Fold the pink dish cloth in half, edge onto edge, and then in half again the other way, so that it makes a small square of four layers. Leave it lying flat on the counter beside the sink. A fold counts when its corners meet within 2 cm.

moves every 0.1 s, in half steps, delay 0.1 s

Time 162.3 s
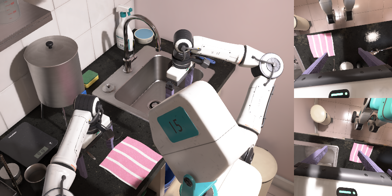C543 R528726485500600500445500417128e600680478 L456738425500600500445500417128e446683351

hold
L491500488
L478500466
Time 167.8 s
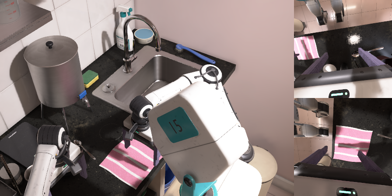C543 R492769454498600501419498559128e556707495 L437738395500600500445500417128e436687322

R500500500502500501500
R500500500
R500502500500500500460
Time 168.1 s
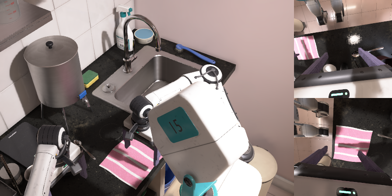C543 R492769454498600502419497559128e556707495 L437738395500600500445500417128e436687322

R503506499500500500460
R503514497500500500460
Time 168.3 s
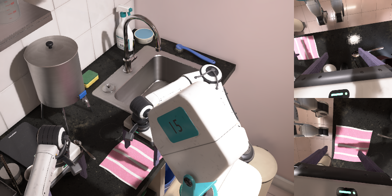C543 R492769454498600502419497559128e556707495 L437738395500600500445500417128e436687322

R508522495500500500460
R512524491500500500460e506502502
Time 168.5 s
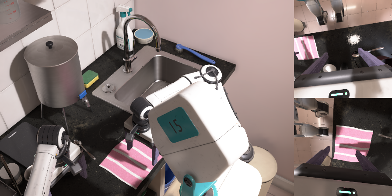C543 R493771453498600502419497559089e556708495 L437738395500600500445500417128e436687322

R516524487500500500460
R518524485500500500460
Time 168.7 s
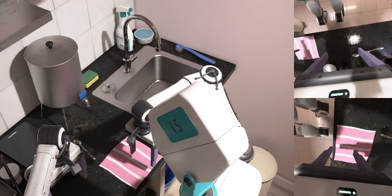C543 R494774452498600502419497559088e557708496 L437738395500600500445500417128e436687322

R520526486500500500460
R517526487500500500460
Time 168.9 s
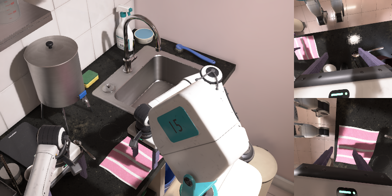C543 R496777451498600502420497559060e557709496 L437738395500600500445500417128e436687322

R513528488500500500475
R510528489
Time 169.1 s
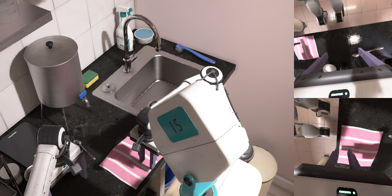C543 R498780449498600502419497559024e557711496 L437738395500600500445500417128e436687322

R508526495
R505524498
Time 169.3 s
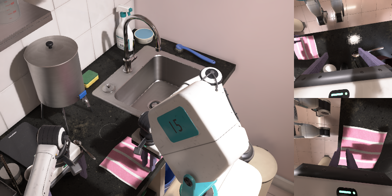C543 R499783448498600502419497559024e557712496 L437738395500600500445500417128e436687322

R503522499
R501518498
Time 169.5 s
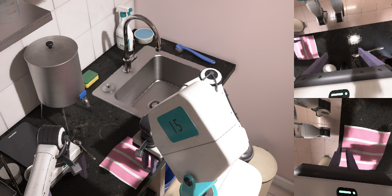C543 R500786448498600502419497559024e557713497 L437738395500600500445500417128e436687322

hold
R500508500
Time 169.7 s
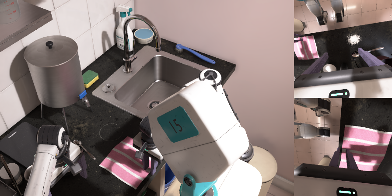C543 R500786448497600502419496559024e557713497 L437738395500600500445500417128e436687322

hold
hold
R497506501498500499494
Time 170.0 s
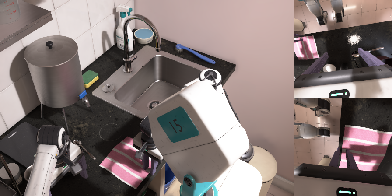C543 R500786448497600502419496559024e557713497 L437738395500600500445500417128e436687322

R494506504498500499488
R494506504
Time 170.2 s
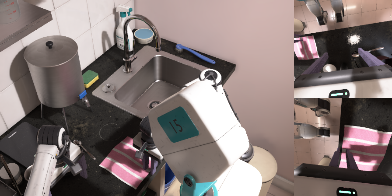C543 R499786448497600502419497559024e557714497 L437738395500600500445500417128e436687322

R494506504501500498484
R494506504
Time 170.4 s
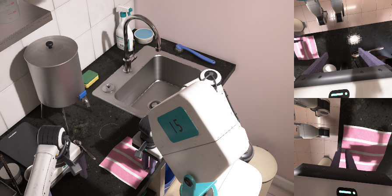C543 R499786449497600502420497559008e557713497 L437738395500600500445500417128e436687322

R494506504
R493506506
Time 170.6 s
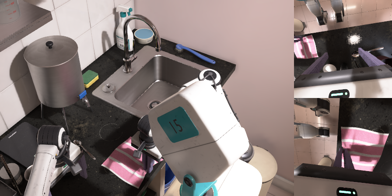C543 R498786449498600502419497559008e556713496 L437738395500600500445500417128e436687322

R493506506
hold
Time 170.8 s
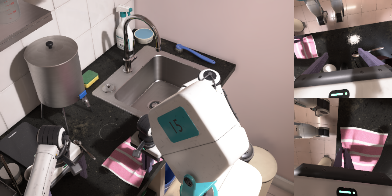C543 R497786449498600502419497559008e556714496 L437738395500600500445500417128e436687322

R499504502
R499498502
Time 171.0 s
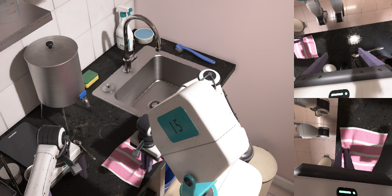C543 R497786450498600502419497559008e556714496 L437738395500600500445500417128e436687322

R497488503499500497500
R489484507497500497495
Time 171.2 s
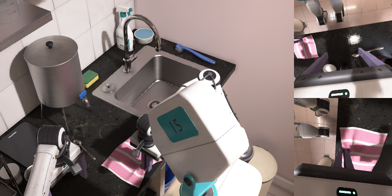C543 R497785450499600502420498559007e556713496 L437738395500600500445500417128e436687322

R483486511497500497500
R477488517497500497500
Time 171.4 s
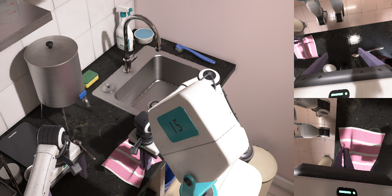C543 R495784451500600500419500559007e555713496 L437738395500600500445500417128e436687322

R468486522498500495500
R461486530498500495500e479492494
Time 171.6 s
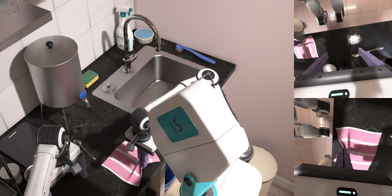C543 R492782454502600499420502559002e553712496 L437738395500600500445500417128e436687322

R453486534495500496500e474488490
R448484538495500496500e469494491
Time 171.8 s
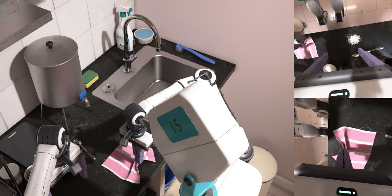C543 R487780457504600497420505559002e550711495 L437738395500600500445500417128e436687322

R447486540498500495500e462498488
R453492536
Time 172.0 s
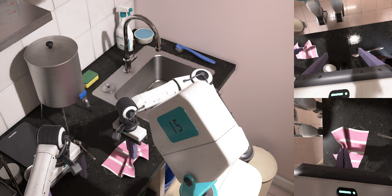C543 R481779462506600495420508559002e546711493 L437738395500600500445500417128e436687322

R459498530500500500500
R468500522500500500500
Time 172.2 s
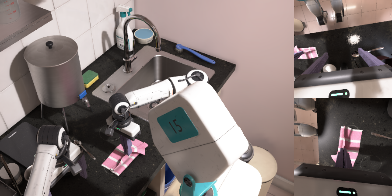C543 R476778465507600495420509559002e543711492 L437738395500600500445500417128e436687322

R479500516
R488500509
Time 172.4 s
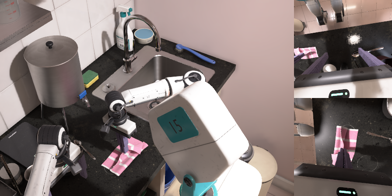C543 R474778467507600495420509559002e541711491 L437738395500600500445500417128e436687322

hold
hold
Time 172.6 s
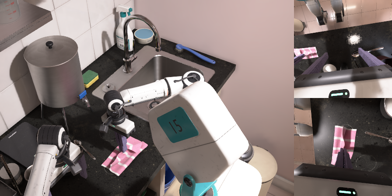C543 R473778467507600495420509559002e541711491 L437738395500600500445500417128e436687322

hold
hold
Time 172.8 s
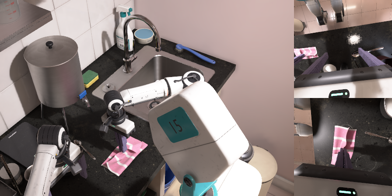C543 R473778467507600495420508559002e541711491 L437738395500600500445500417128e436687322

hold
hold
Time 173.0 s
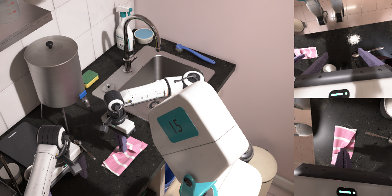C543 R473778467507600495420508559002e541711491 L437738395500600500445500417128e436687322

hold
hold
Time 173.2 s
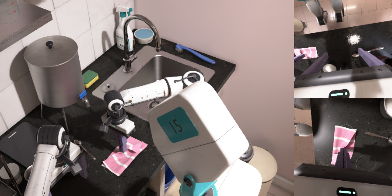C543 R473778467507600495420508559002e541711491 L437738395500600500445500417128e436687322

R500502506
R498504512
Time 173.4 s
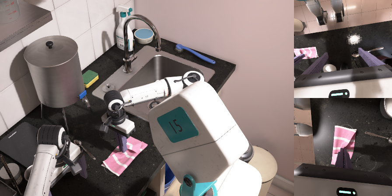C543 R473778468507600495420508559002e541712491 L437738395500600500445500417128e436687322

R490510516
R481516517
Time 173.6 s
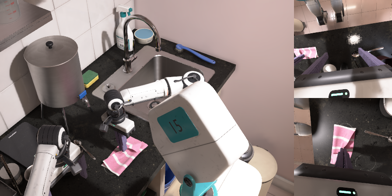C543 R472779470507600495420508559002e540712491 L437738395500600500445500417128e436687322

R485522512
R492524505500500500516
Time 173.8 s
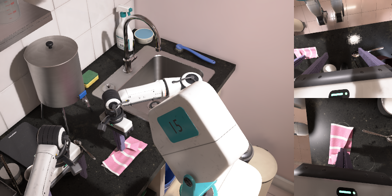C543 R470782471507600495420509559002e539713491 L437738395500600500445500417128e436687322

R497514503
hold
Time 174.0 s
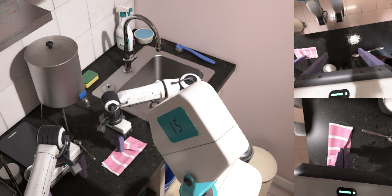C543 R470784471507600495420509559002e538714491 L437738395500600500445500417128e436687322

hold
R500500500
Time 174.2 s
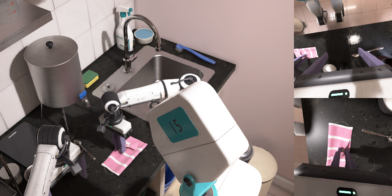C543 R470784471507600495420509559018e538714491 L437738395500600500445500417128e436687322

hold
hold
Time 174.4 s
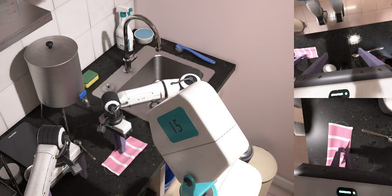C543 R470784471507600495420509559018e538714491 L437738395500600500445500417128e436687322

R494502504
R489504507
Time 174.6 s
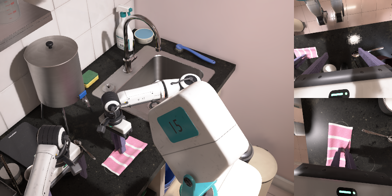C543 R469784472507600495420509559018e538714491 L437738395500600500445500417128e436687322

R488506509
R486504510501500503500
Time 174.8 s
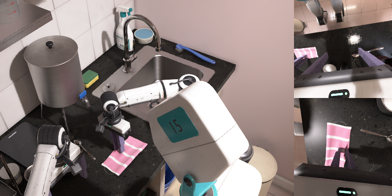C543 R468784473507600495420509559018e537715490 L437738395500600500445500417128e436687322

R481502512507500509500
R482494515510502514505
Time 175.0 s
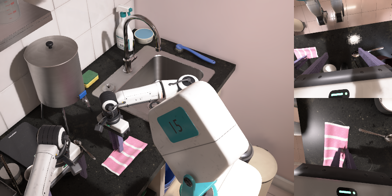C543 R466785474504600497420505559018e537715490 L437738395500600500445500417128e436687322

R512470507507516509500
R545448493503534503509
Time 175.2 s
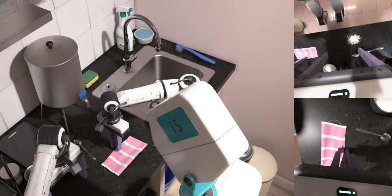C543 R467782475500600500423500564018e540713491 L437738395500600500445500417128e436687322

R567450486502550501500
R578466486500558500512e567474516
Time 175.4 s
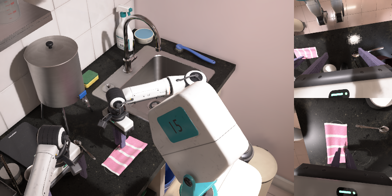C543 R474776473499600501436499577027e546710493 L437738395500600500445500417128e436687322

R568482489498554499500e559484513
R553492490498542499500
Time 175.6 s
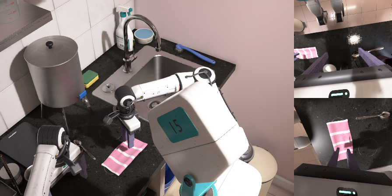C543 R482774472499600501453499589030e554708495 L437738395500600500445500417128e436687322

R532500495499524497500
R515502499499510497500
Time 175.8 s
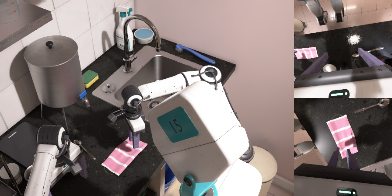C543 R485774472499600501463499593030e557708496 L437738395500600500445500417128e436687322

R504502500
R503502499500502500500
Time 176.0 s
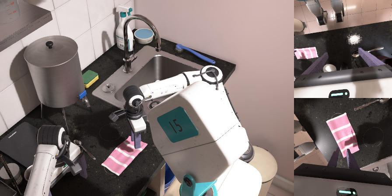C543 R486774472500600500464499593030e557709496 L437738395500600500445500417128e436687322

hold
hold
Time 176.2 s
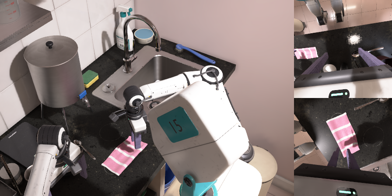C543 R486774471500600501465499594030e558709496 L437738395500600500445500417128e436687322

R491500495501482498500
R484498486499462497500
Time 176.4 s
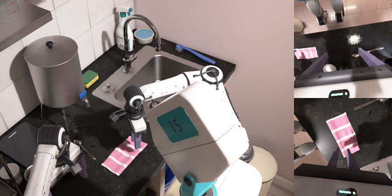C543 R486774471500600501460499592030e556709496 L437738395500600500445500417128e436687322

R476498478499444497500
R471498474501430498500
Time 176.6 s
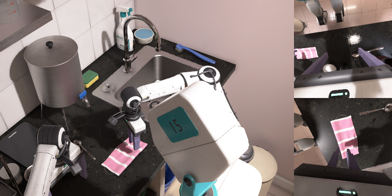C543 R483774469501600500442500581030e553709495 L437738395500600500445500417128e436687322

R468498471501424498500
R466498471499422497500
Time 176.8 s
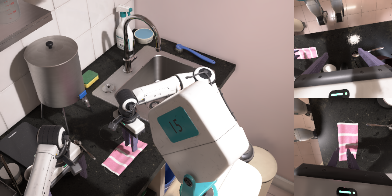C543 R479773465502600501420501561030e548709494 L437738395500600500445500417128e436687322

R466500471500422496500e453496483
R468500471500422496500e456494482
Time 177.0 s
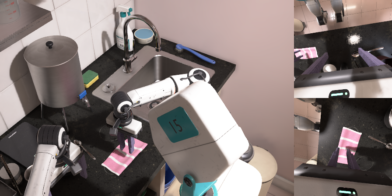C543 R476773462503600501406502534030e542709492 L437738395500600500445500417128e436687322

R466498471499422497500e456496480
R466498471499422497500
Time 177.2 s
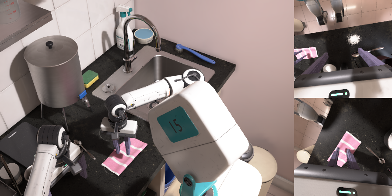C543 R472773459504600502400504504030e537708489 L437738395500600500445500417128e436687322

R468498471501422498500
R467500473500422500500
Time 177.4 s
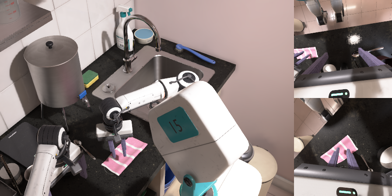C543 R468773455504600503403505474030e533709487 L437738395500600500445500417128e436687322

R467502473499424497500
R469502474499428497500
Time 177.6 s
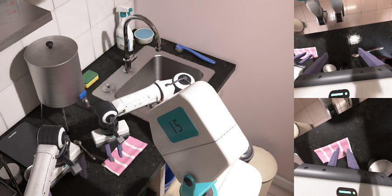C543 R465773452504600504415506447030e528709484 L437738395500600500445500417128e436687322

R472502477501438498500
R479502482501452498500
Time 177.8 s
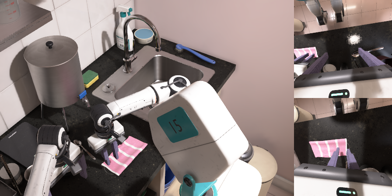C543 R462773450504600505431506428030e525710482 L437738395500600500445500417128e436687322

R489504490500472500500
R495504496500488500500
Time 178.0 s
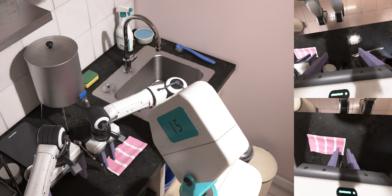C543 R460774448504600506440507420030e523710481 L437738395500600500445500417128e436687322

R498502499500496500500
hold
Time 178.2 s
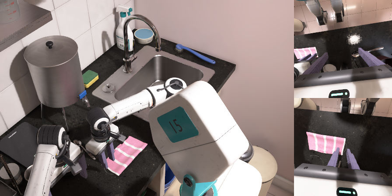C543 R460774448504600506442507419030e523710481 L437738395500600500445500417128e436687322

hold
hold
R503520503
